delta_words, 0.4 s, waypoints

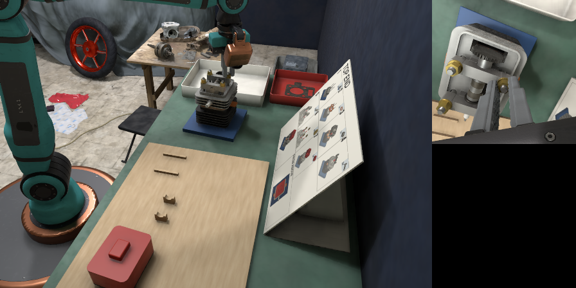R 38 484 941, 0 100 0, 96 0 27, 12. Camera 1442, 0 63 77, 100 0 0

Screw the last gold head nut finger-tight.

R near 1 cw 21 close 6
